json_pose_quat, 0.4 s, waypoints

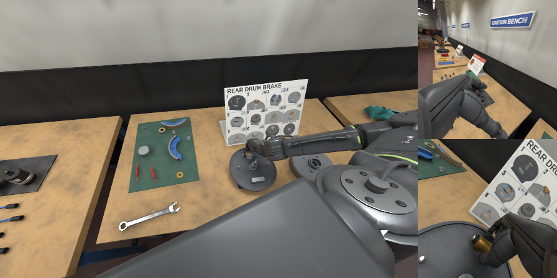R 349 -330 69, -2 7 -100, 97 -26 -4, 21, tips 13 16 104, 13 62 105, 5 37 55, -8 35 49, -18 34 45. L 366 410 472, 65 -36 -67, -51 -86 -3, 81, tips 13 10 103, 18 -89 104, 3 -89 105, -11 -90 102, -24 -88 86. Base. Head -23 54. Camera 118 -28 646, 54 -23 -81, -39 -92 0
{"right": {"position": [0.349, -0.330, 0.069], "rotation": [0.033, -0.792, -0.609, -0.011], "gripper": 0.021, "thumb": [0.013, 0.016, 0.104], "index": [0.013, 0.062, 0.105], "middle": [0.005, 0.037, 0.055], "ring": [-0.008, 0.035, 0.049], "little": [-0.018, 0.034, 0.045]}, "left": {"position": [0.366, 0.410, 0.472], "rotation": [0.094, 0.879, -0.249, 0.397], "gripper": 0.081, "thumb": [0.013, 0.010, 0.103], "index": [0.018, -0.089, 0.104], "middle": [0.003, -0.089, 0.105], "ring": [-0.011, -0.090, 0.102], "little": [-0.024, -0.088, 0.086]}, "base": [0.000, 0.000, 0.000], "head": [-0.398, 0.950]}

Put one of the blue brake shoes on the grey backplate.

{"right": {"position": [0.348, -0.330, 0.110], "gripper": 0.024, "thumb": [0.013, 0.014, 0.104], "index": [0.012, 0.065, 0.105], "middle": [0.005, 0.037, 0.062], "ring": [-0.008, 0.035, 0.054], "little": [-0.018, 0.034, 0.048]}, "left": {"position": [0.365, 0.410, 0.472], "rotation": [0.093, 0.878, -0.249, 0.397]}}
